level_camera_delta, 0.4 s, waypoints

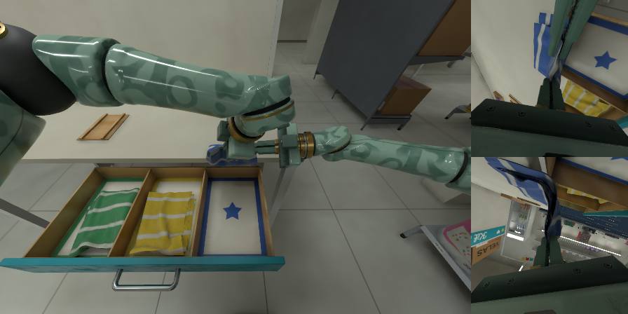R 45 298 325, -98 16 9, 0 51 -86, 4. L -20 284 314, -30 83 47, 0 50 -87, 3. Base. Head 0 46. Camera 1191, 0 72 70, 100 0 0

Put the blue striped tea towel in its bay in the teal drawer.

R499613440480500500496 L502610443479500500497 B500500500
